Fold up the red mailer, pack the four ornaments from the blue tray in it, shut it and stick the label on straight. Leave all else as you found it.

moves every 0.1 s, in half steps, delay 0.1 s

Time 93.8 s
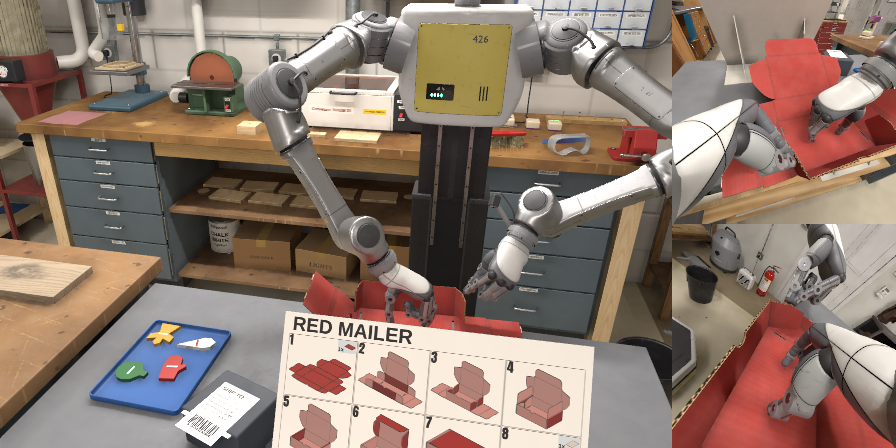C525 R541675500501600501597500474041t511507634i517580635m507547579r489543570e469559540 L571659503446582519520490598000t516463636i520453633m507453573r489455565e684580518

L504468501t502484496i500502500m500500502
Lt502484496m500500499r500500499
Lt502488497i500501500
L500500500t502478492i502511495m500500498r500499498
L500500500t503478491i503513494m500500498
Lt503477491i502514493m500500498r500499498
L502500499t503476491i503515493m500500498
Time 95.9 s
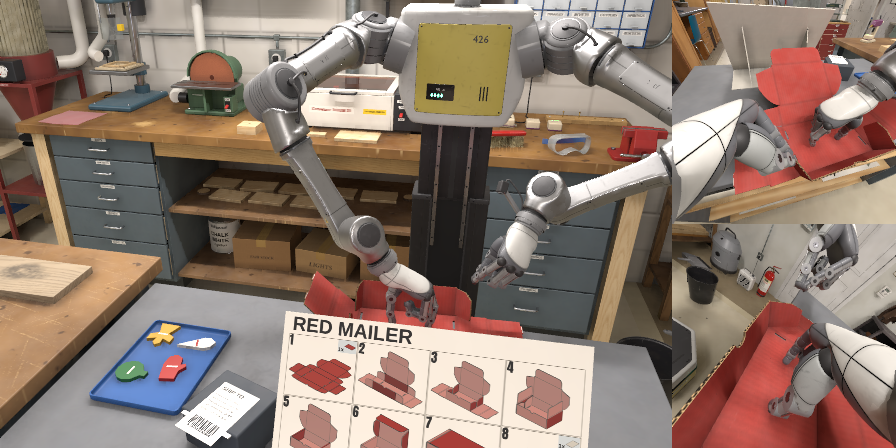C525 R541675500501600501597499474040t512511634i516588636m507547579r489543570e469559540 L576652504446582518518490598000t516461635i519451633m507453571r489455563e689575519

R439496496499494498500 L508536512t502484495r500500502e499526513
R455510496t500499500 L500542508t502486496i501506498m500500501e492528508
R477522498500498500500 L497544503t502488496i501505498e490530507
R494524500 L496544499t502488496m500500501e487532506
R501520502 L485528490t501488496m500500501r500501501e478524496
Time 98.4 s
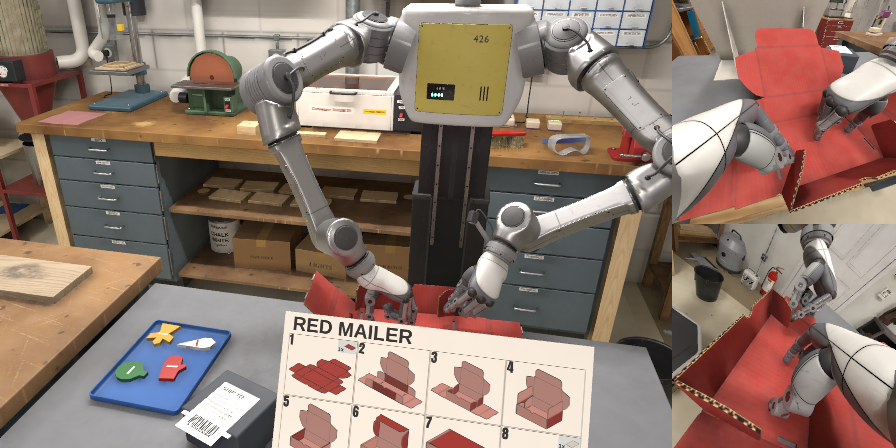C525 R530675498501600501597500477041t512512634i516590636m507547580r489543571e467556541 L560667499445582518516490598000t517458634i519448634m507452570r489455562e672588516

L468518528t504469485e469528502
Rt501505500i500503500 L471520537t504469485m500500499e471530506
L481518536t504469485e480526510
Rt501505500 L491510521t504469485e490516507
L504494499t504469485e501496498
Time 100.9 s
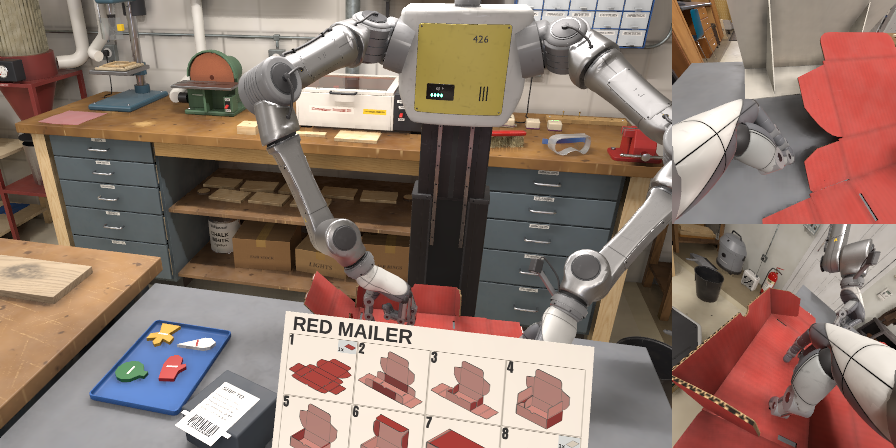C525 R530675498501600501597499477040t512513633i516591636m507547580r489543571e466556541 L580671456445582518516489598000t517458634i519448634m507451568r489454560e674581513

Rt501509500i499500500 L498504499502498506500t504469485
L495510497505498519500t504469485
Ri499499500 L495516497509498531500t504469485
L494518500509496533500t504469485
L487516504508496527500t504469485
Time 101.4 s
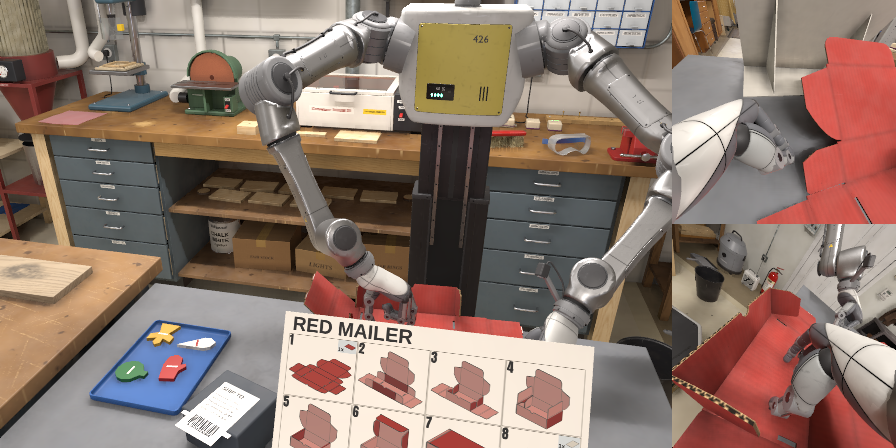C525 R530675498501600501597499477040t512512633i516591635m507547580r489543571e467556541 L578673455435574520517488598000t517458634i519448634m507451568r489454560e675590519

Rt502510500 L470510511504498515500t504469485
L463498517t504469485
L476478525496498499500t504469485
Rt502511500i500499500 L489464534494500493500t504469485
L491460536496502487500t504469485
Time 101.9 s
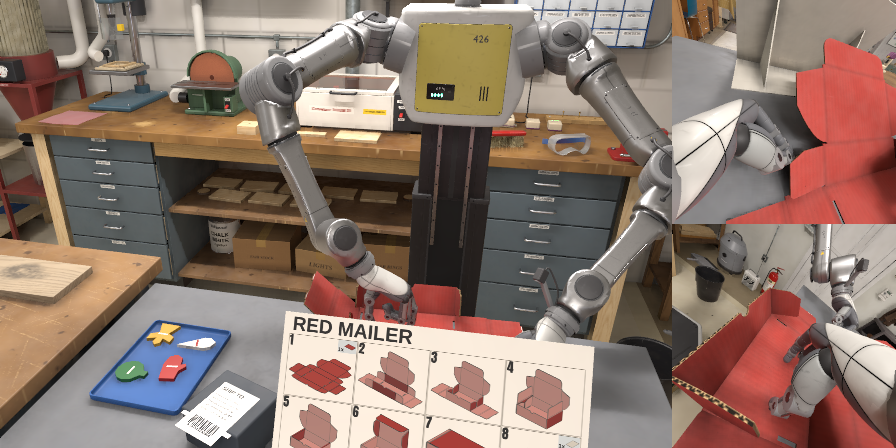C525 R530675498501600501597499478040t512512633i516590635m507547580r489543571e467556541 L572674458427564521516487598000t517458634i519448634m507451568r489454560e674599524

L487460535497504482500t504469485
L479466537496504478500t504469485
L471474539498504478500t504469485e478430450
Rt502512500 L466482541499502482500t504469485e466442453
L468488534498502486500t504469485e468460465
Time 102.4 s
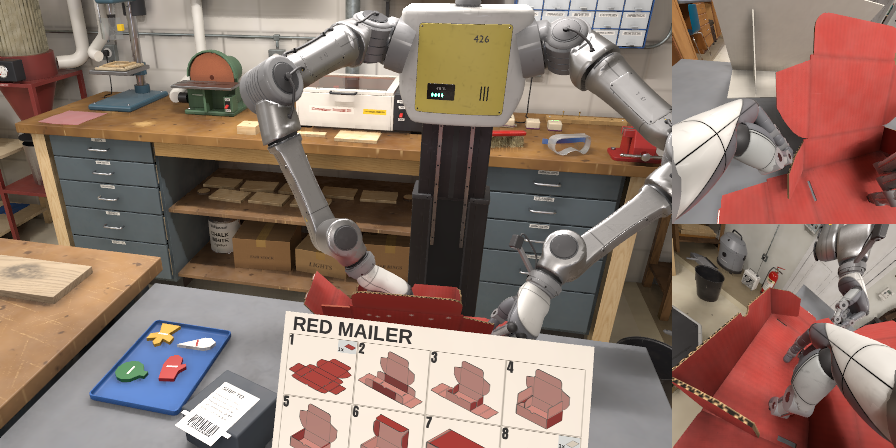C525 R530675498500600501597500477040t512512633i516590635m507547580r489543571e467556541 L568663469439577519516489598000t517458634i519448634m507451568r489454560e676584516

L480494518500502492500t504469485e478482481
Lt504469485
Ri500498501 Lt504469485
L500500500t504469485
Ri500498501 L498500507t504469485
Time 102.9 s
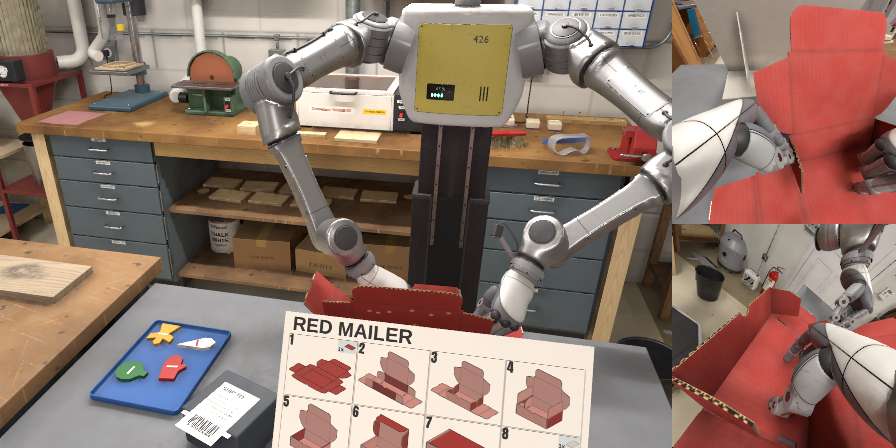C525 R530675498500600501597500477040t512513634i516591635m507547580r489543571e467556541 L564662473444581519516488598000t517458634i519448634m507451568r489454560e672579511

Ri500498500 L491496525498500499500t504469485
L483496536497500497500t504469485
L476504532t504469485
Rt502510500 L469514523t504469485
L465522516t504469485
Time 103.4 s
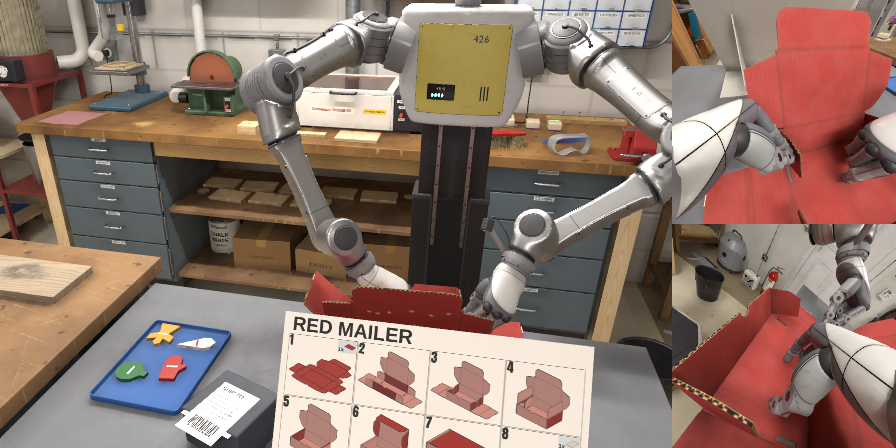C525 R530675498500600501597500477039t513513634i516590636m507547580r489543571e467556541 L561662479445582518516489598000t517458634i519448634m507451568r489454560e671581512

L465526510498500501500t504469485e465526500
Rt501509500 L467528501t504469485
Ri499497500 L467530493t504469485
L471530485t504469485
L478524481t504469485
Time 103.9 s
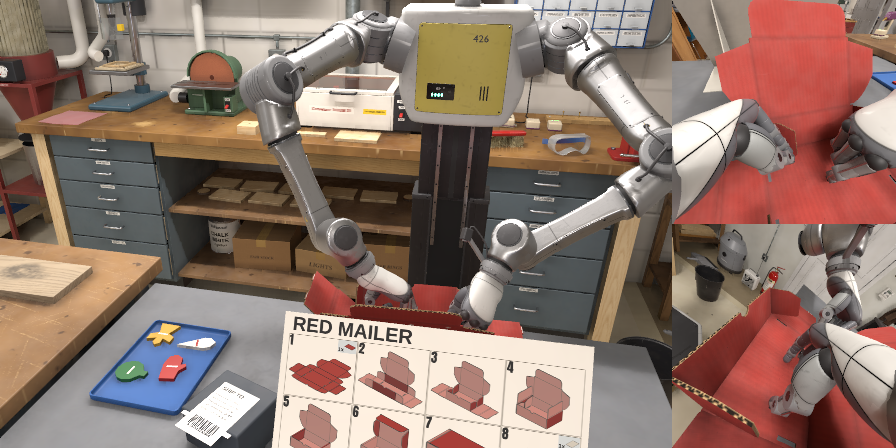C525 R530675498500600501597500477039t513514634i516590636m507547580r489543571e467556541 L553668481445582517516490598000t517458634i519449634m507451568r489454560e662588512

Rt501508500 L490512488t504469485
L503494497t504469485
L516466500t504469485
Rt501507500 L524442497t504469485e528448482
L527434499t504469485
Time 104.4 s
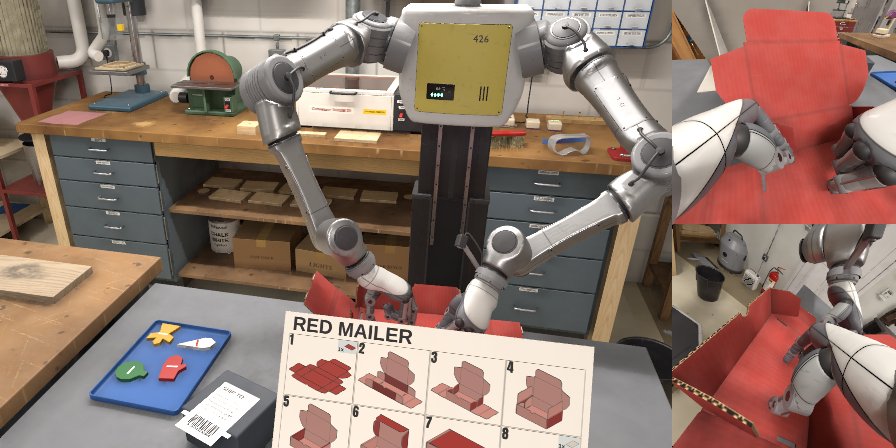C525 R530675498500600501597500478039t512513634i516590635m507547580r489543571e467556541 L550669478445582517516490598000t517458634i519449634m507451568r489454560e661588511

L525434501502502499500t504470486i505526486
L526432503502502501500t502480492i502515493m500501504r500501504
Rt501506500 L530440504503502503500t501493498i500500499m500501509r500503508
L538464510506504507500t500504500i498486502m500500509r500501508e545464506
L545484512507504510500t500501500i498494501m500500507r500501506
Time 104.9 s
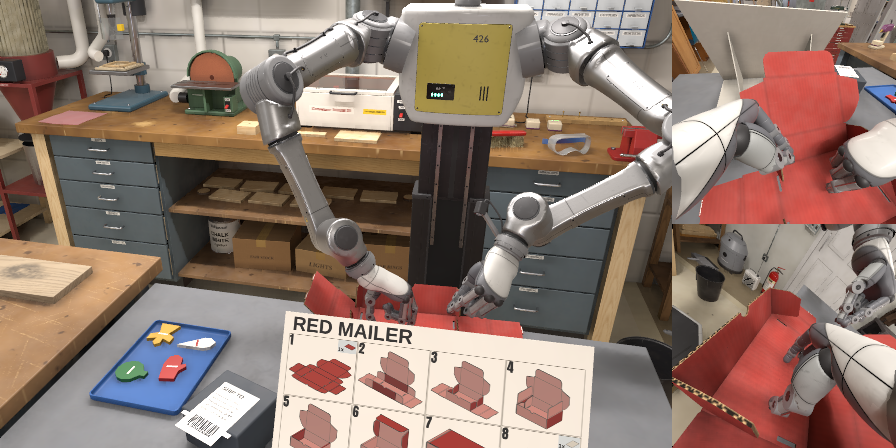C525 R530675498500600501597500478039t512513634i516590635m507547580r489543571e467556541 L558651479444581518516490598000t517458634i520447635m507453572r489455564e671574509

L546492516507504510500t499504500i498494500m500500504r500501504
Rt501505500i500498500 L544492517507504510500
L545490519507504510500t499505500i499495500r500500501
L549490518507504510500t500502500i500498500
L549490518507504510500t499504500i499495500
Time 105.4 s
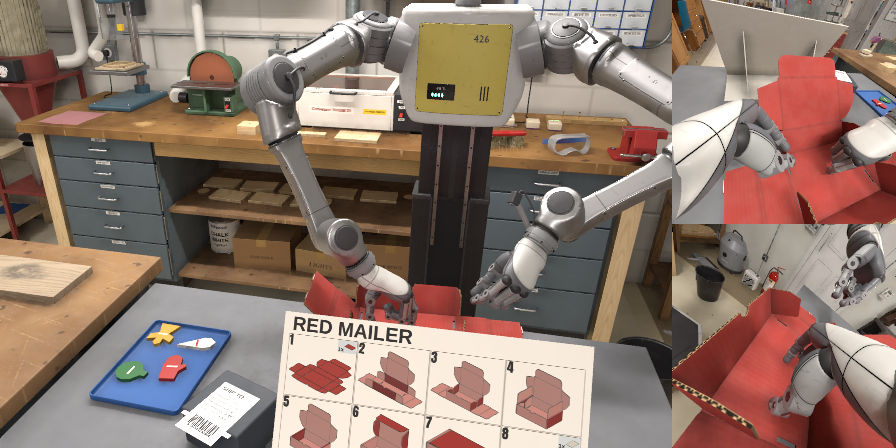C525 R530675498500600501597500478039t512513634i516589635m507547580r489543571e467556541 L570647484438574525521485597001t516462634i517437635m507453580r489457571e686572516

L539492514507504509500t499506500i499493500
L519498509t498509500i499490500
Lt499510500i500489500
Ri500499500 L498500499501500502500t498510500i500490500
hold
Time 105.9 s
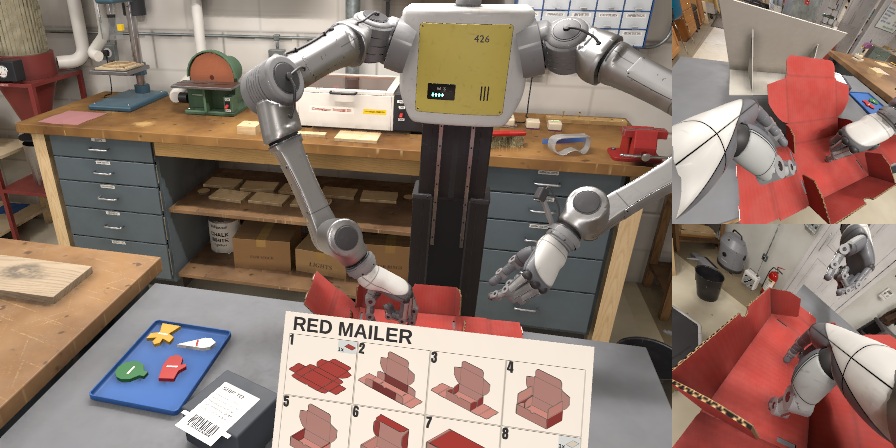C525 R530675498500600501597500477040t512512634i516589635m507547580r489543571e467556541 L578646487434569529524483596017t515472634i516426635m507452580r489456571e694571522

L498500501
Rt501505500 Lt500501500
Lt500501500i500499501m499501501
Ri500499501 Lt499506501i501492502m499500511r500501504
Lt497517501i503481501m498491531r499501522
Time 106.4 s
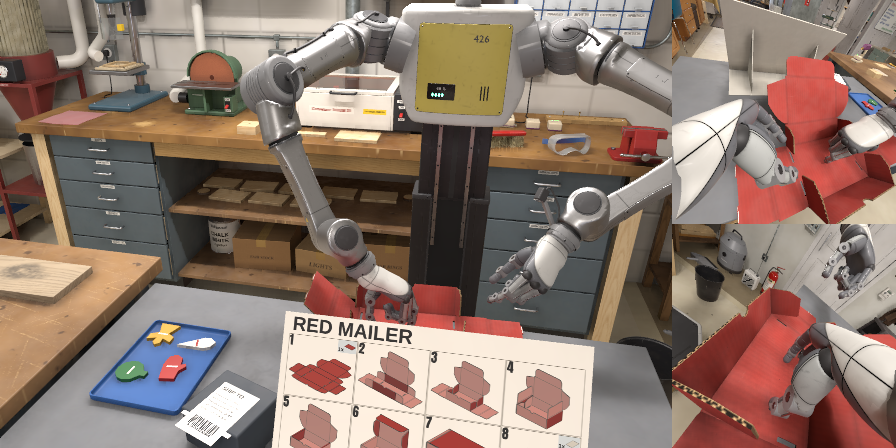C525 R530675498500600501597500477040t512512633i516589635m507547580r489543571e467556541 L578646487434569529524483596028t514479634i516418636m507453581r489457572e694572522

Lt496522500i506476499m498462548r498476551
Lt496524498i506478498m500440540r498446553
Ri499500500 Li505488498m502448519r500435531
Li503495499r501456507
Rt501506500 Lm501490500r501481498
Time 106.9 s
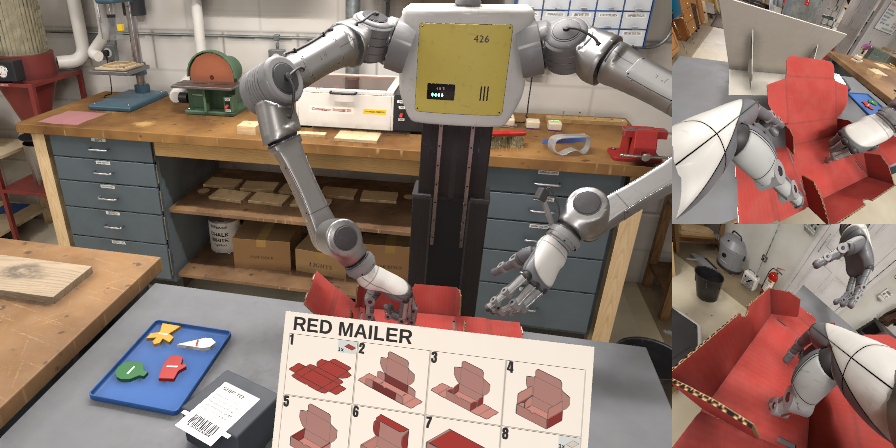C525 R530675498501600500597499477040t512512633i516589636m507547580r489543571e467556541 L578646487434569529524483596102t509509633i524389635m506393635r488399633e694572522

Lr501493499
Ri500501500 L492504494496504501500
L480512479487514506500
L468520467480522510500
Rt501506500 L465522464478522510500
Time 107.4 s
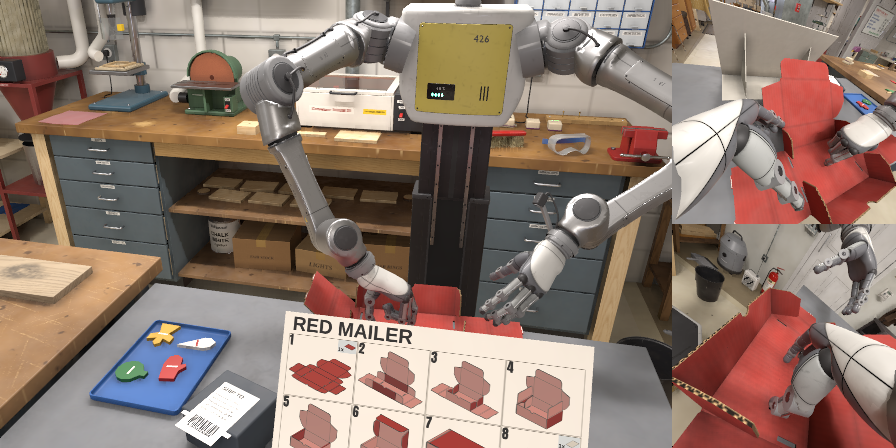C525 R530675498501600500597499478039t512513633i516590635m507547580r489543571e467556541 L575647484434569529532490594104t509510633i525388635m507387635r489387632e693575522

L466520468477520508500
L467520478481518507500
L469522494487512506500
L477524513493506504500
L486524525
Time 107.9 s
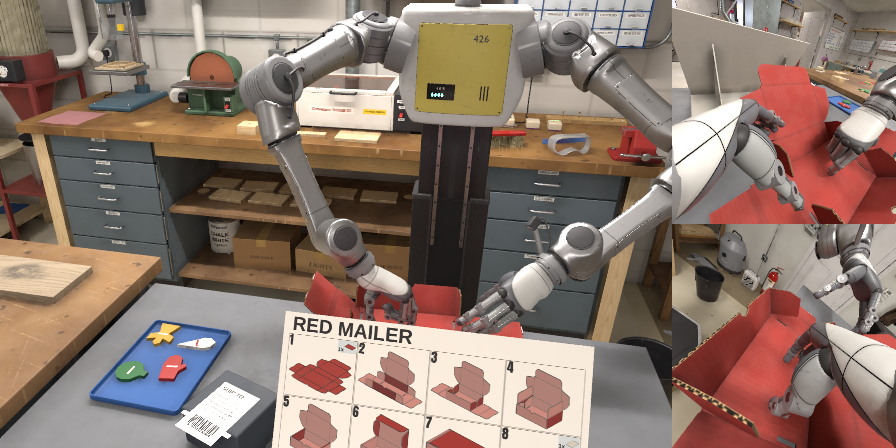C525 R530675498501600501597499477039t512513633i516590635m507547580r489543571e467556541 L567652478434569530547507588104t509510633i525388635m507387635r489387632e685589523

Rt501506500 L496520524
L501516518
L503514518
Rt501507500 L502512522498500501500
L502512531494500502500
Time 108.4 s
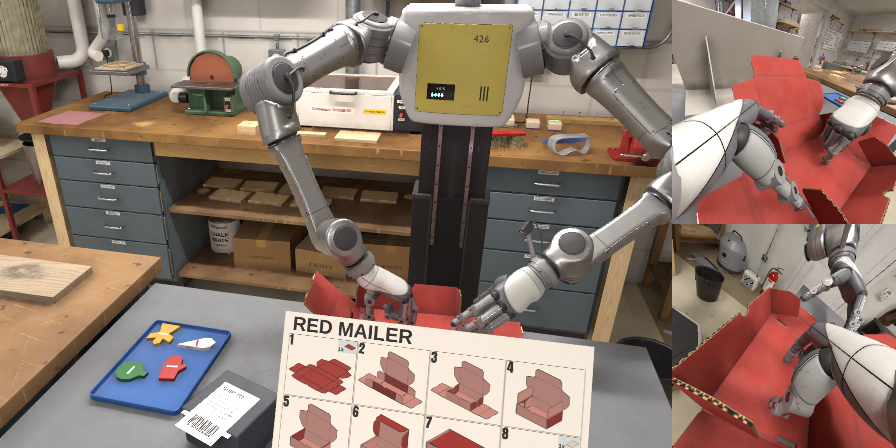C525 R530675498501600500597499477039t512513633i516590635m507547580r489543571e467556541 L565658484434569529547508588104t509510633i525388635m507387635r489386632e685595528

L502512537490500503500
L503512539492500502500r499504501
L503516539494500502500m498503500r498505501
L502520537496500501500m498504500r498507502
L500522531r497508502
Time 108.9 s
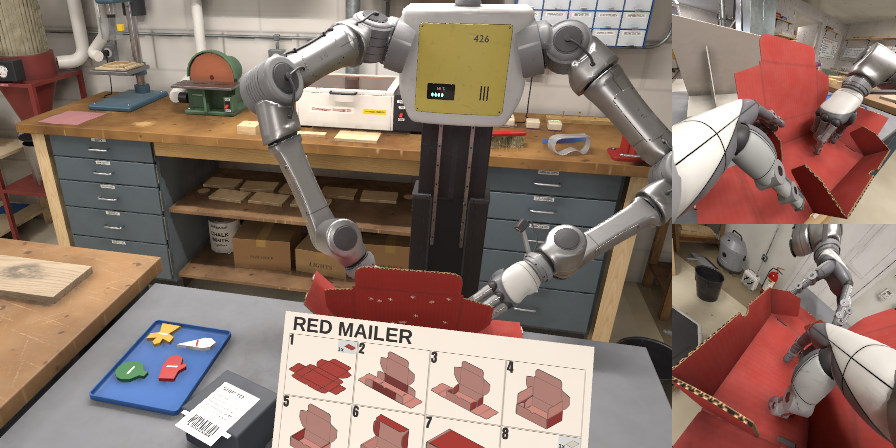C525 R530675498501600500597499477039t513513633i516590635m507547580r489543571e467556541 L567660493432570521546518587104t509510633i525388635m507386635r491382630e688604539

L499526517510502499500r497508502
L499520504513502496500
Lm496501501
Ri499499501 L499510498r501499500
Rt501508501 L499508498504500499500r501498500
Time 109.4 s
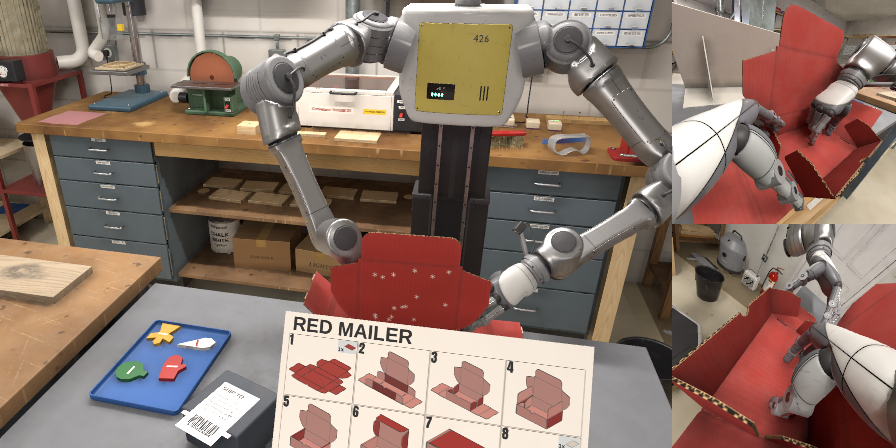C525 R530675498501600500597499478039t513513633i516590635m507547580r489543571e467556541 L567663497432570525547515587104t509510633i525388635m510389635r487391632e688606541

hold
Rt501508500 Lm494500501r502497500
L499510498r502496500
L498516501m493500500
R499512504 L498518501r502495499
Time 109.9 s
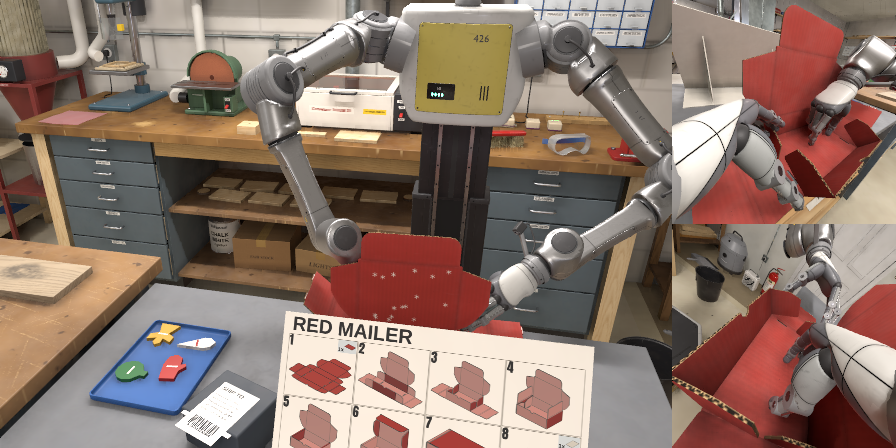C525 R530675498501600500598499478039t512513634i516590636m507547580r489543571e467556541 L567663497432569524547515587104t509510633i525388635m510387636r488390632e688607541

R499492504t501507500i500500499 Lm492501500r502495499
R500462506i501500499 Lm491502501r503495499
R499428511t500497500 L500514500m488503501r503495499
R502416520500502500500t500499500i501497500
R501424525499508498500t500501500i500495500 Lm487506501r503496499
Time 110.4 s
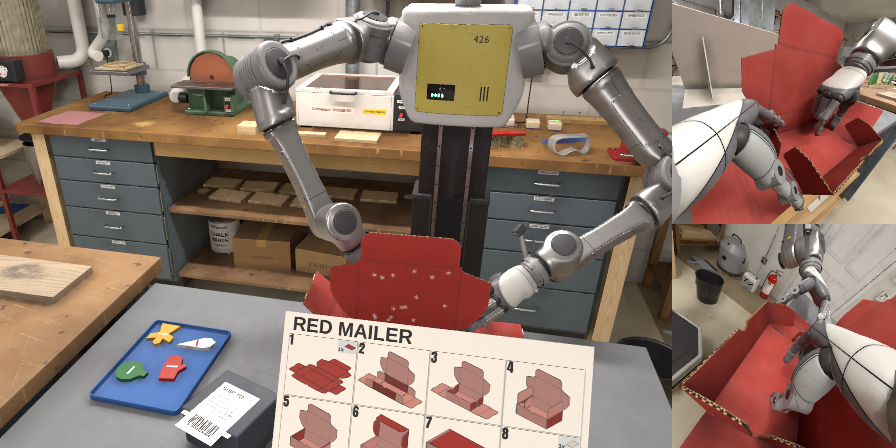C525 R530664500501600500597499477034t513518634i516590635m507547580r489543571e464549542 L567664496432569524547516587104t509510633i525388635m511383634r488387632e688608543

R500444529501516496500i500495500 Lm488508502
R501470533500524494500i500495500 Lm488509502
R501490539498530494500t500498500i500499500 Lm488510502r505498499
R502494543496534493500t500506499i500493499m500500499r500500499 Lm487511502
R502492543496534493500t500499500i500499500m499500500r500501500 Lm487512502r505498498
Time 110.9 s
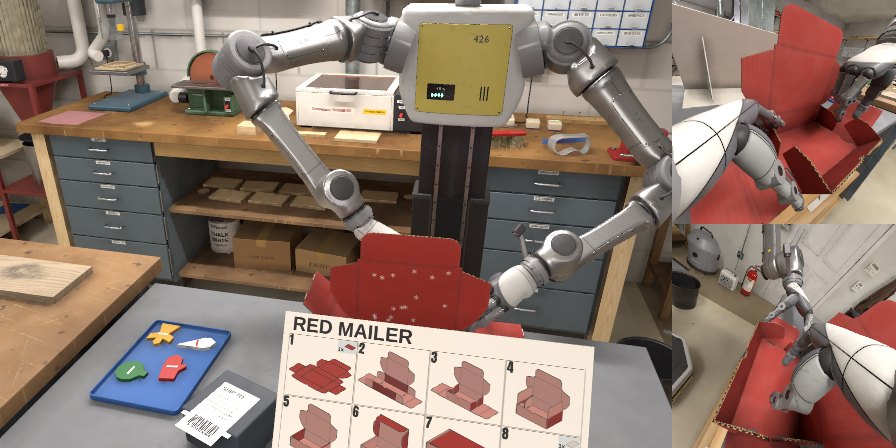C525 R530654509505600498590495458030t513519634i516583635m507547580r489543571e450546554 L567664497432569524547517587104t509510633i525388635m511383634r487386632e688608543

R504492543496534493500t500500501i500499500 Lm486512502
R506494542496534493500t500506500i501493500m500500499r500500499 Lm486513502r506498499
R505494540496534493500t500500501i500500501m500500501r500499500 Lm486514502
R509498539494536493500t500499500i500501500
R521506538495536495500i499503500m500500501r500500501 Lm485515502r507498499
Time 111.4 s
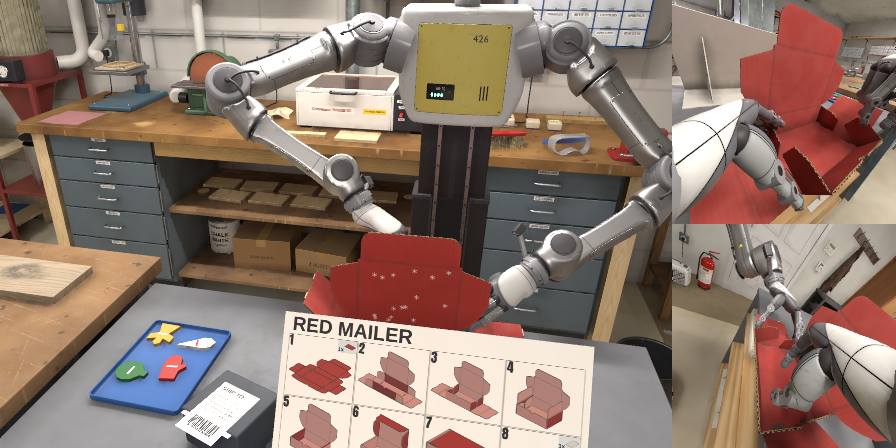C525 R531651519509599493571488431024t514523634i517579636m506547580r489543571e438566578 L566664496432569524547517587104t509510633i525388635m510384635r487387631e688608543

R528510534495534497500 Lm485516501
R529510531495534497500 Lr508498499
R529510531495534497500 Lm485517501
R532510533495536497500 Lm484517502r509497500
R533508530496536499500e542582524
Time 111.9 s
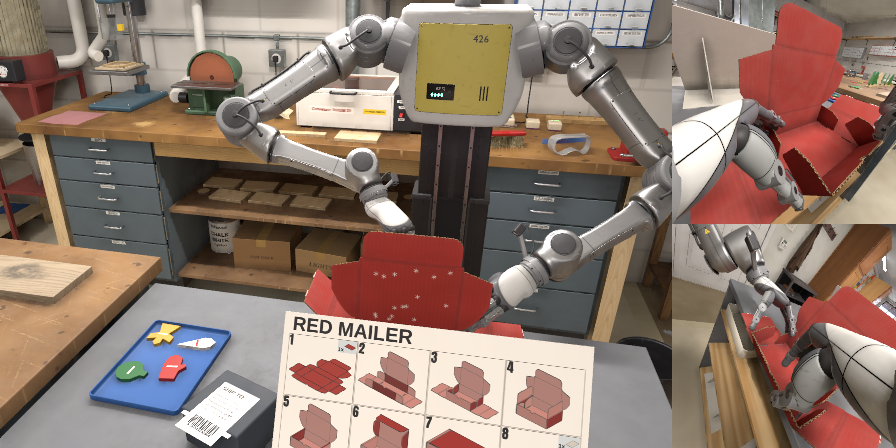C525 R537653528509599486545484412026t514521634i516580635m507547580r489543572e440589592 L566664496432570523547517587104t509510633i525388635m509385634r487387631e688608543

R535508530494534500500e549580518 Lm484518502r510497499
R535526521496528499500e550574517 Lm483518501
R530566504e547562514 Lm483519501
R521576486e536540502 Lr511497498
R508544469e519514486 Lm484520501
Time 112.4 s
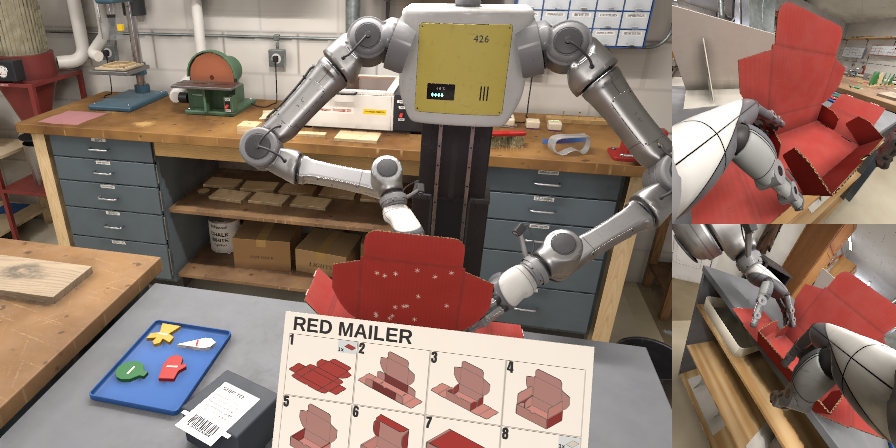C525 R545663532506598482523481405027t514521634i516580635m507547580r489543572e452609598 L567664496432570523547517587104t509510633i525388635m509385635r487387632e688608543

R499512459e506496476 Lr511496498
R494502462e502492477
R495504474e501494483 Lm484520501r512496498
Re502498491 Lm484521501
hold
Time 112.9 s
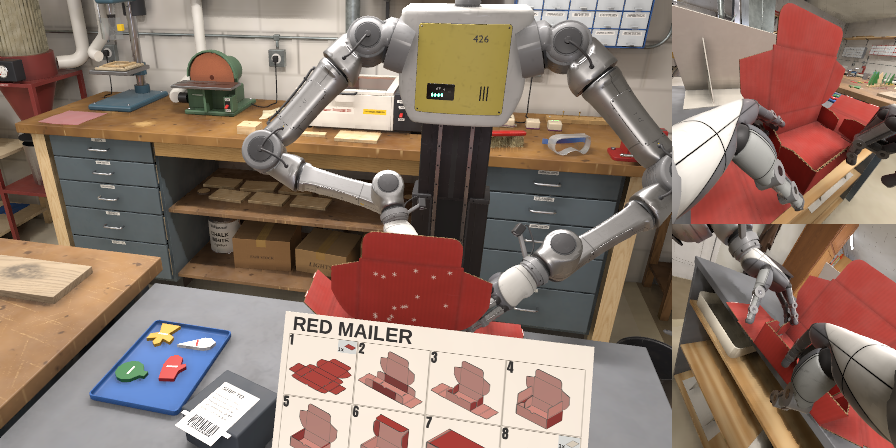C525 R544667523506598481524481405026t514521634i516579635m507547580r489543572e455609594 L566664496432570523547517587104t509510633i525388635m510385635r487388631e688608543

R500498500i500502500 Lr513496498
Ri500501500 Lm484521501
L498514507510494497500m484522501r513495498
R499498496 L490514509508482498500e492514508
R498498494 L487514512508472498500m484522501r513495498
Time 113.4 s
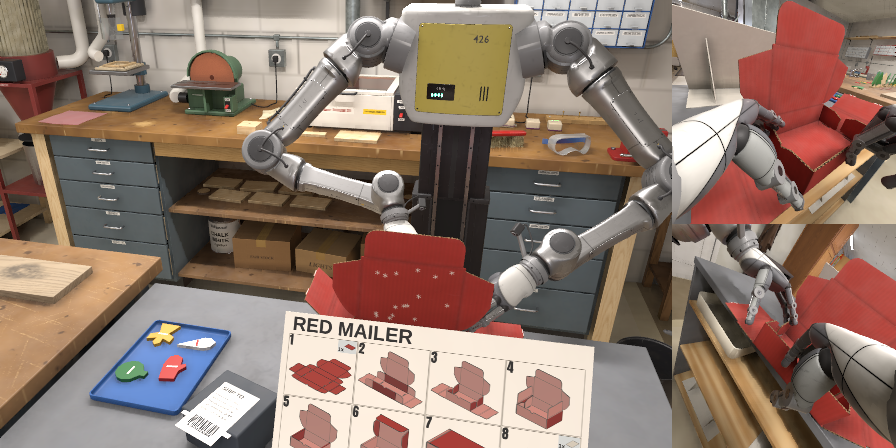C525 R544667523506598481524480405026t514521634i517580635m507547580r489543572e455609593 L566664496431570521543516589104t509510633i525388635m510386635r488388632e688609543

R499500496 L485516514508470498500
L485516513508470500500
Ri499502500 L482514511508468500500r512495497
L481514507508468500500
L481516507508470500500e461534523
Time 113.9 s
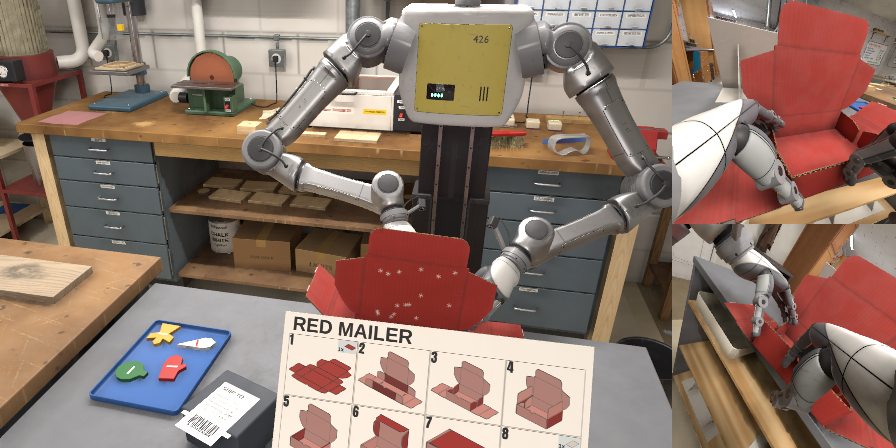C525 R544667522506598481524480405026t514521634i517580635m507547580r489543572e455609593 L562664497428569499515517597104t509510633i525388635m510388635r491385631e684619554

L481516507508468500500r509497498
L479516506510468499500r509499498
L483516507510474499500r508501499
Lm484517501r505503500
Ri500499500 Lt500498501m484516501r503504501
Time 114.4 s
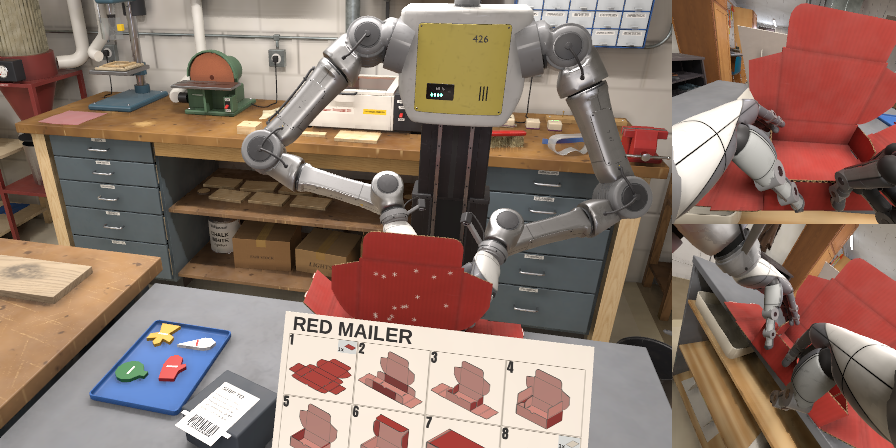C525 R544667522506598481524480405027t514521634i516581635m507547580r489543572e455609593 L557663497430569482491517598104t509512633i525388635m509391635r495381629e673629562

L505516503m485511500r502506502
Lm485510500r502507502
Lt500497501m485509500r502509503
Lm486507500r503510503
R501500498 Lm486506500r503511503
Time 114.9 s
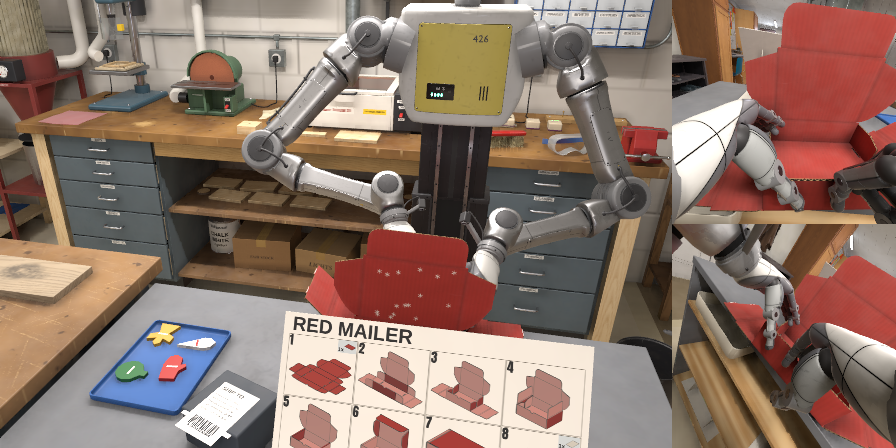C525 R544667522506598481524480405027t514521634i516580635m507547580r489543572e455609593 L558663497431570481491517598104t509511633i525388635m506394636r492380629e672629562

Lm486505500r502512503
Lm486504500r502514504
L503520503511496501500t500497501m486503500r501515504
Lm486502499r501516504
Lm486501499r501516504
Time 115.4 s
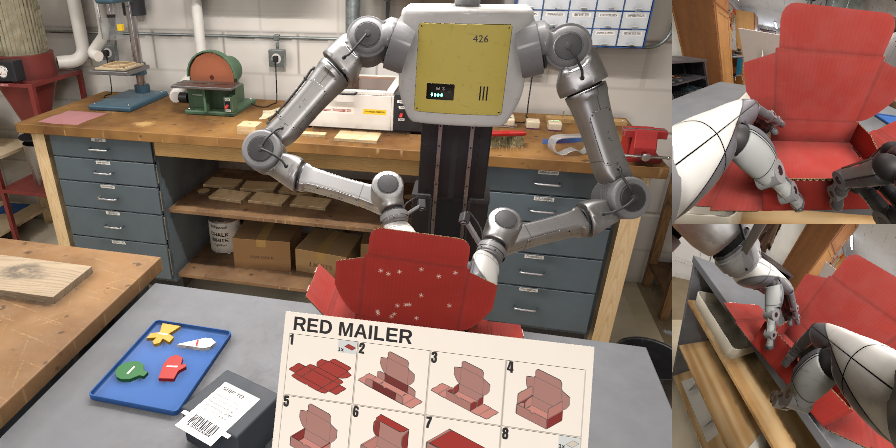C525 R544667522506598481524480405026t514521634i516580635m507547580r489543572e455609593 L558663497431570481491518598104t509511633i525388635m505393636r491381630e672629563

Lm487500499r501517504
Lt500496501m487499500r502518504
Lm487499500r502518503
Lm488498500r503518503
Lm488497500
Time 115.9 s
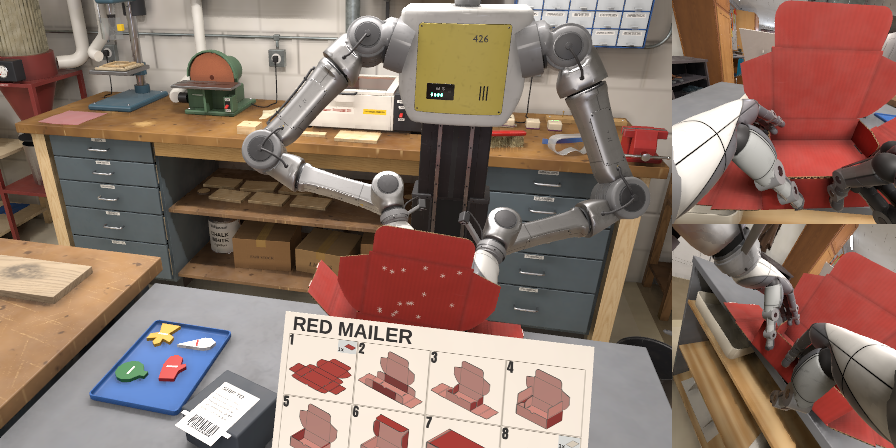C525 R544667522506598481524480405026t514521634i516580635m507547580r489543572e455609593 L558663497431570480490518598104t509510633i525388635m504391636r487385631e672629563

Lm488497499r504517503
R490496517 L501518502m488496499
R474492547500498500500 L497520503r505517503
R453488555500490500500i500501500e446456546 L493520504m489495499
R433486535502476501500 L490518503t500498500
R421486516505466503500t500499500i500501500 L490518503m489495499r505518503
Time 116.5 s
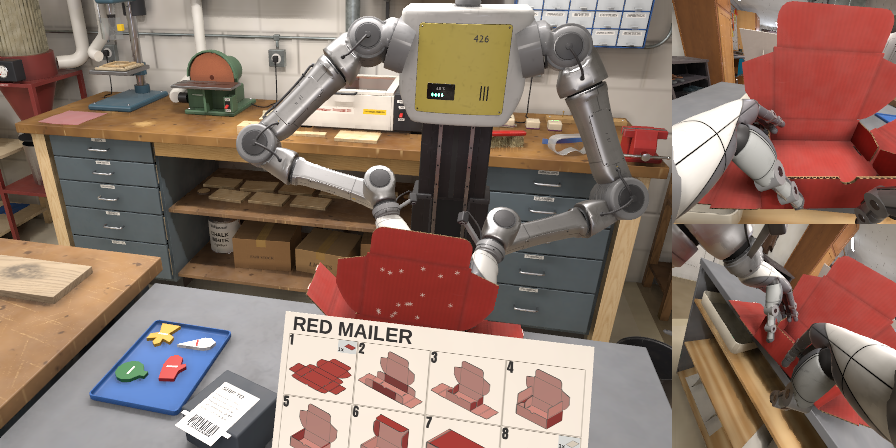C525 R538665530507598481527480406027t514521634i516580635m507547580r489543572e448605600 L557663497432570480490518598104t509509633i525388635m505390636r487385631e671630563

R418484511507462504500 Lm489494499r506519503
R419482508507462504500i500501500 Lt500497501
R419484506507464502500t500499500 Lm489493499r506520503
R414486505507464502500t500499500i500501500 Lt501496501m489493498
R414486503507462502500 Lr506521503
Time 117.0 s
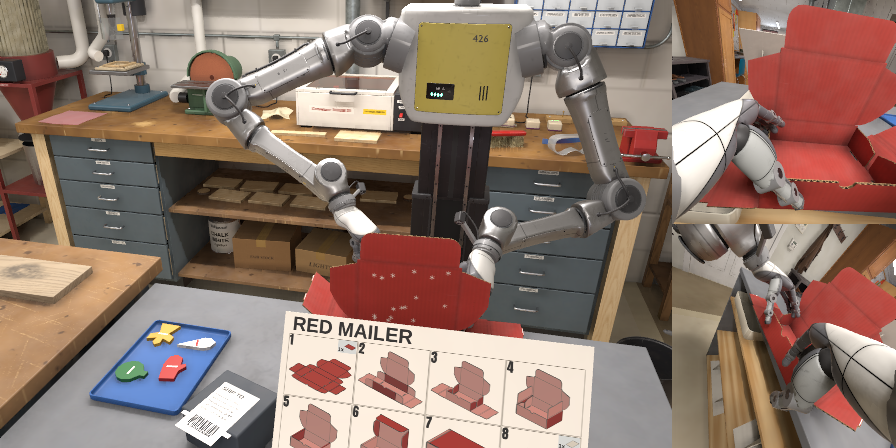C525 R517661534508599489557486419028t514520634i516582635m507547580r489543572e432577604 L556663497432570479489518598104t509510633i525388635m506389636r488385631e670630563

R415486499504464501500t500499500i500501500 Lt501496501m489493498
R420488495501466498500 Lt501497500r506522503
R426496496500466492500 Lm488492498
R430506495497464488500 Lr506523503
R431512490494466487500e502502491
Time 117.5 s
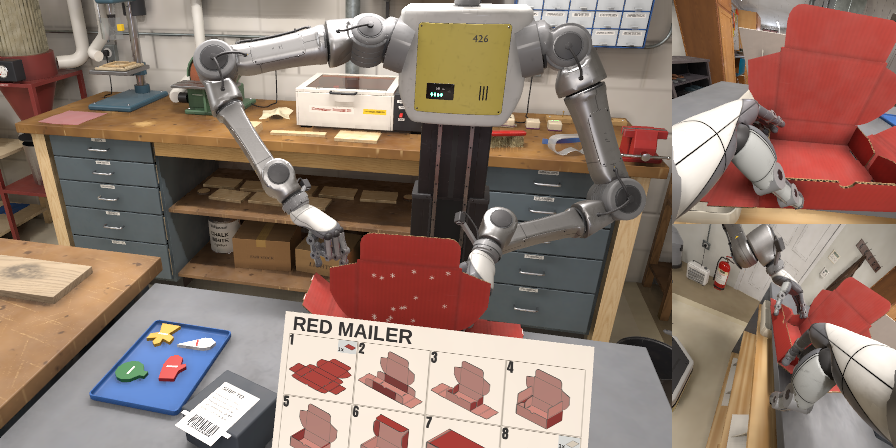C525 R495659534512599493580486442030t513519634i516583635m507547580r489543572e427556603 L556664497432570480489517598104t509509632i525388635m507389636r488384631e670630563

R432514488494466487500e505516482 Lm488492498r506524503
R441514473494470487500e511526466 Lr506525503
R456514448495476489500
R475514424497484488500 Lm488492498r506526503
R490510405497490490500
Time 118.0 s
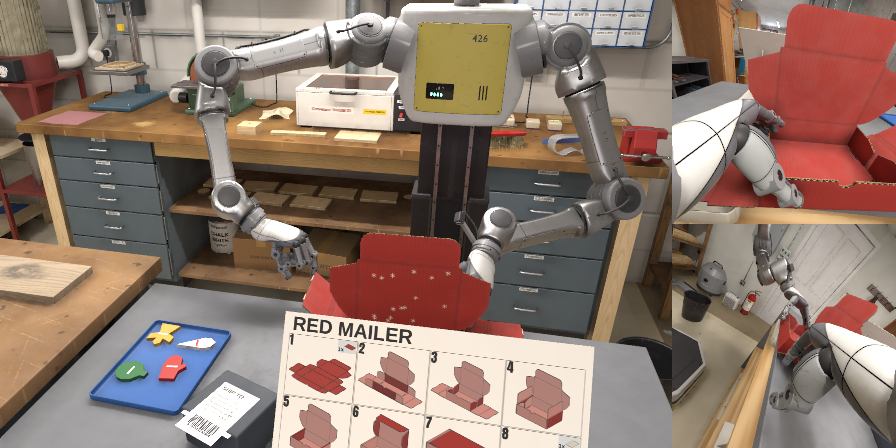C525 R479662528527596493591472469030t513519634i516583635m507547580r489543572e429560596 L556664497432570480489517598104t509508632i525388635m507388635r488384631e670630563

R498504419498496494500 Lr506527503
R503500460499498498500 Lm487491498
Lr505528503
hold
Lr505529503
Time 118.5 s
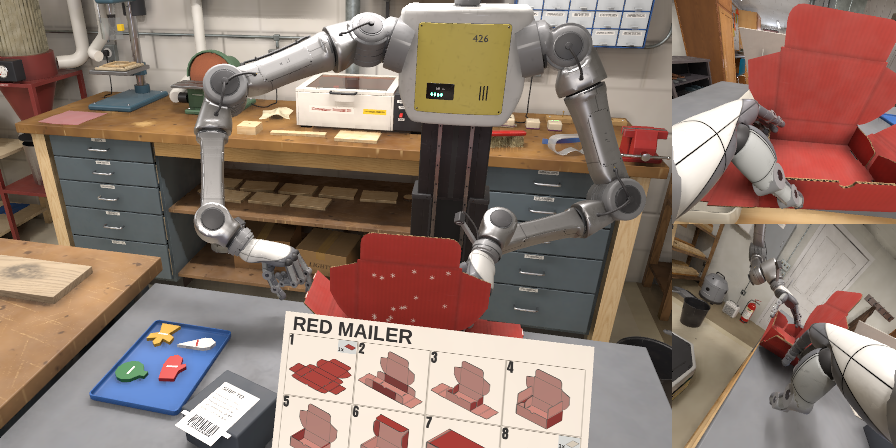C525 R478663513533594493591467474030t513519634i516583635m507547580r489543572e435568584 L556664497432570479489517598104t509509632i525388635m507388636r488384631e670630564

R502500499
Lr506530503
Lm487491497
Lr505531503
Lm486490497
hold
Lr505532503
hold
Lr505533503
hold
Lm486489497
Lr505534502
hold
Lm485489497r505535502
hold
hold
hold
Lm485488497
hold
Lr506535502
hold
hold
Lm484488496
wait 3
R476468496501512504500t500501500 L501516502511504503500
R458436491502522506500t500505500i500495500m500500499r500500499 L502514501511506503500
R474420482501528504500t500501500i500499500m500501500r500500499 L503514503509508504500
